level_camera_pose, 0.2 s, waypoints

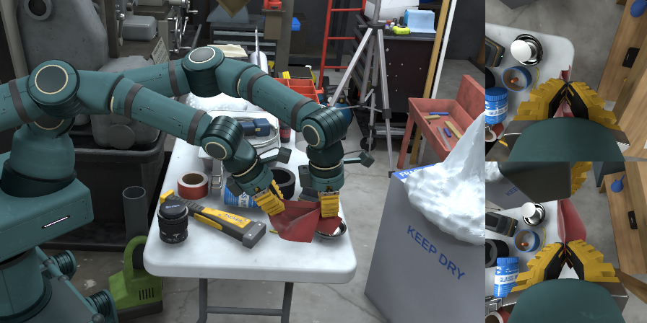R 95 599 850, 59 81 5, 1 5 -100, 0. L 209 603 850, 18 98 5, 0 5 -100, 0. Camera 772, 2 51 86, 100 -4 0
R524650462559581505501505400000 L552651463518598505500505400000

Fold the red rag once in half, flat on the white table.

R522648463556582504505502400000 L550652464509600503504503400000
